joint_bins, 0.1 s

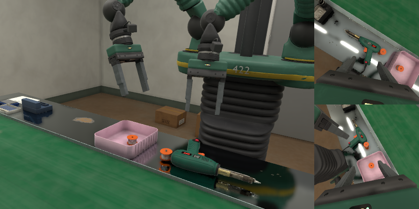R joints 50 34 25 111 15 43 -110, 432 -293 182, 14 39 -91, 94 -34 0, 80. L joints -11 43 41 109 -61 45 102, 415 -75 150, 27 5 -96, 20 -98 1, 77. Torso joints 606. Camera 1124 60 373, -89 -35 -29, -38 92 5

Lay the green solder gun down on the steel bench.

128 128 128 128 128 128 128 186 137 125 134 128 137 131 115 177 128
